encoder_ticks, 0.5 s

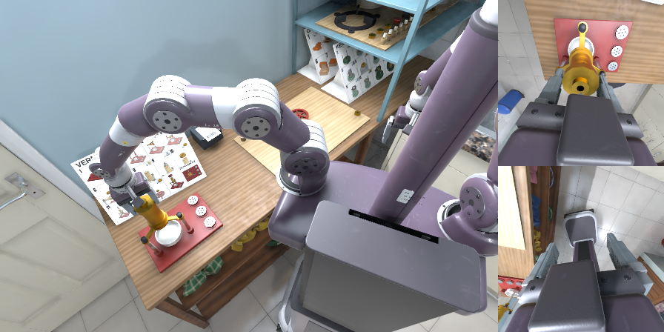R joints -24 22 22 111 0 25 24, 369 -50 264, 0 0 -100, 0 -100 0, 94. L joints 115 37 30 65 1 47 -61, -141 630 255, 1 2 -100, 82 -57 0, 65. Torso joints 855. Base. Camera -330 82 948, 51 34 -79, 43 -90 -12
1775,2293,2297,3315,2048,2336,2321,94,3356,2473,2388,2783,2063,2586,1358,65,855,0,0,2048

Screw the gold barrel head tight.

1773,2292,2297,3314,2046,2338,2325,94,3351,2479,2391,2785,2051,2573,853,53,855,0,0,2048
